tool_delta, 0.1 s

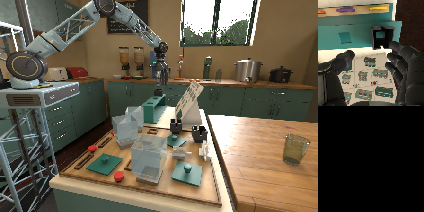R 16 158 1199, 2 100 2, 34 -3 94, 81, tips 0 -53 175, 30 51 178, 0 51 178, -30 51 178. Base. Camera 394, 0 28 96, 100 -1 0

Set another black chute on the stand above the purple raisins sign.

R461453498501500516501t500500500i500501500m500501500r500501500 B500500500
